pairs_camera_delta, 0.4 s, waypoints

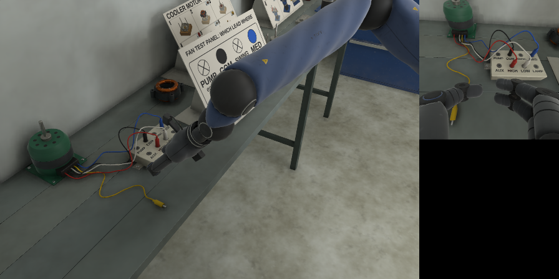R -125 53 962, -53 33 78, 58 -54 62, 21, tips 0 -23 159, 15 21 160, -15 21 160. Base. Camera 725, -1 -77 -63

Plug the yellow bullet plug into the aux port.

position x=-12 y=+46 z=-31 rotation rx=-16.9 ry=+13.9 rz=-19.4 thumb thumb_x=+0 thumb_y=+0 thumb_z=+0 index index_x=+0 index_y=+0 index_z=+0 middle middle_x=+0 middle_y=+1 middle_z=+0 | base forward=+0 left=+0 turn_left=+0.0
